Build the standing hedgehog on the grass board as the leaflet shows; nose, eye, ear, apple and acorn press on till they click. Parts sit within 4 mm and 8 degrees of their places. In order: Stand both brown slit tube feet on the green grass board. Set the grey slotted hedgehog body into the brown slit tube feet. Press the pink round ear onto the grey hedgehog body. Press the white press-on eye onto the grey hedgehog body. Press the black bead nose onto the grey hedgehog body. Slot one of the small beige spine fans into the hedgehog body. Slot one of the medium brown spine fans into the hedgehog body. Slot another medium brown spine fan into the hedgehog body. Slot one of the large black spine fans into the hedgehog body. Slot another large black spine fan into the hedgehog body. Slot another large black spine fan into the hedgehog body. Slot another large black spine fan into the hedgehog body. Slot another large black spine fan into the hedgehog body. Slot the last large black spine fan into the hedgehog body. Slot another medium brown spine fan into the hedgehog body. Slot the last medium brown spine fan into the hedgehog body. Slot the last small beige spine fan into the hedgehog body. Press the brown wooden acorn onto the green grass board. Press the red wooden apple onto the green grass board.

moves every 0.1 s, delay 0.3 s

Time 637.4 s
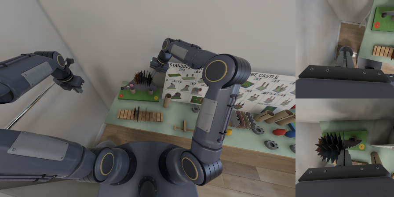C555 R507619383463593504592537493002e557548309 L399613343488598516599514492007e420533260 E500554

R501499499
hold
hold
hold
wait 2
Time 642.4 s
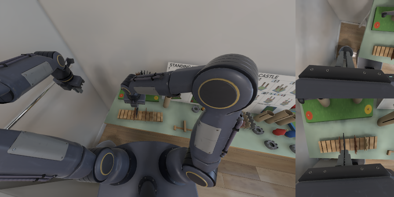C555 R482631332500599514600501492002e536534285 L399613343488598516599514492007e420533260 E500554

R504480503501500505500
R508480505501500506500
R522480514501500510500
R534481521501500514500
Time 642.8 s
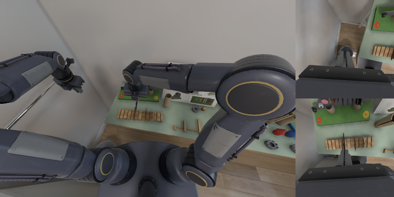C555 R483617333492599515599509492002e546532280 L399613343488598516599514492007e420533260 E500554

R534487520501500512500
R527494514501500508500
R519497510501500506500
R517498510501500505500
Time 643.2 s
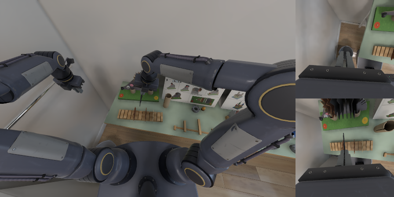C555 R493609340476596516597525493002e558531276 L399613343488598516599514492007e420533260 E500554

R526499514501500507500
R534499519501501509500
R534498520501501509500
R527498518501500508500
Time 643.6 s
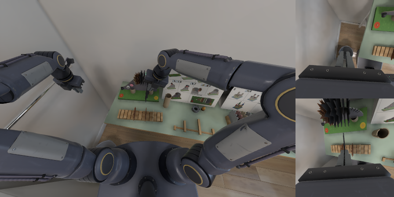C555 R502608345468593517594534493002e565531274 L399613343488598516599514492007e420533260 E500554

R518499513500500505500
R510500513500500503500
R506500526
R506502542
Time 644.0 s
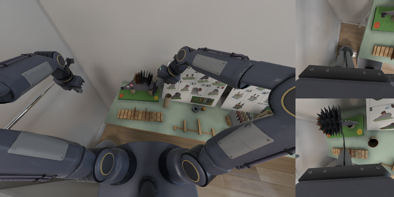C555 R515608354456588518589546493002e570533274 L399613343488598516599514492007e420533260 E500554

R505503551
R504505553
R498510537
R493513519
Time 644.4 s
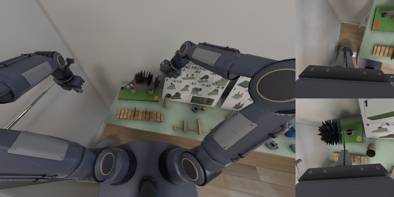C555 R518608368455587518588547493002e568535283 L399613344488598516599514492007e420533260 E500554

R494508506
hold
hold
hold
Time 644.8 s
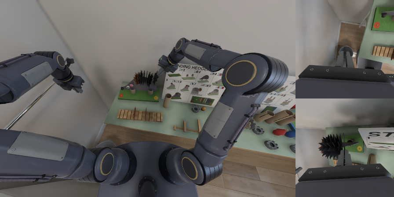C555 R517613382455587518588547493002e564541297 L399613343488598516599514492007e420533260 E500554

R498505499
R494510499
R493510500
R494508500
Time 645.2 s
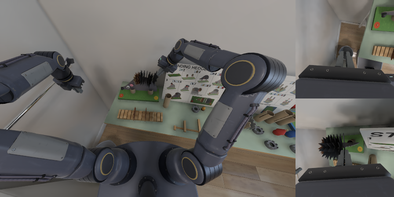C555 R516613382455587518588547493002e563541298 L399613343488598516599514492007e420533260 E500554

R497505499
R499501499
hold
hold
